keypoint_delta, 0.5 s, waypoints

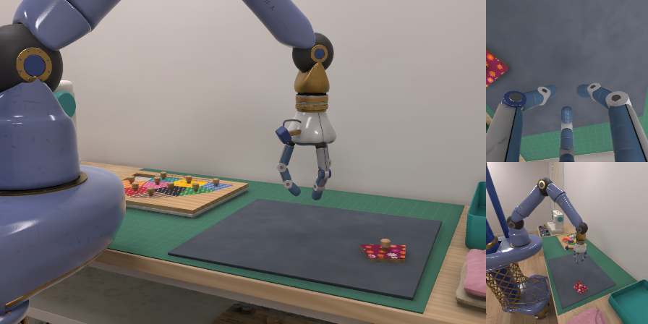R 125 257 986, 0 100 0, -35 0 94, 34, tips 0 -25 147, 22 12 146, -22 12 146. Base. Camera 346, 0 20 98, 100 1 0

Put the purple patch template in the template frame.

R613517372503498493500500502t500500500i501501500m500500500
